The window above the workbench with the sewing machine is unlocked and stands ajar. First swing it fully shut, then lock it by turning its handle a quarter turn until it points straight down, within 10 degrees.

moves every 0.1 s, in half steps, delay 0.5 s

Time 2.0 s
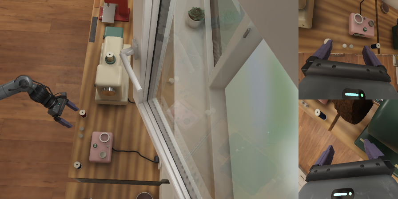C567 R423830241525584548570518431094e354778148 L424829357564571471484475405094e318766340

hold
L507488497496498499500
L515470494492494497500
L526450490489488494500
L537432483483484491500
L550422479481482489500
L560418476479482489500e524522485
L565418473479482491500e534526489
L569418472481482491500e537524493
L569420472481484489500e541522496
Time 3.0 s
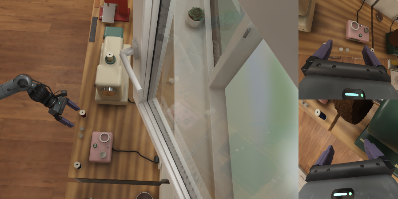C567 R423830241525584548570518431094e354778148 L428821355568567470490468406094e318767340

L569422470481484489500e545522496
L569422470481484491500e551522497
L569420470481484491500e557522498
L569420470483484491500e561520501
L567422469483484491500e564518501
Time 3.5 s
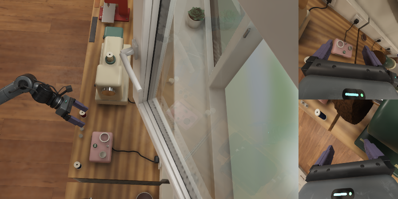C567 R423830241525584548570518431094e354778148 L445798348579555471502451413094e325772337

L565420471483486489500e567516500
L563418471483486489500e573514500
L563416473481484491500e577510501
L561412472481484491500e579506499
L555412472483484491500e581502498
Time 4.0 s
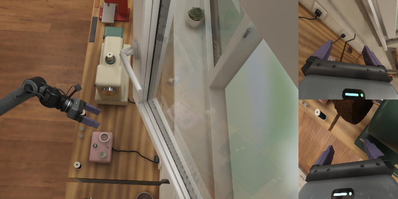C567 R423830241525584548570518431094e354778148 L465776339587543475510436424094e340778337

L550410473483484491500e583498496
L546406476481482489500e583492496
L540402477481482489500e586488494
L529402478481480491500e590482491
L523396479481480489500e591476489
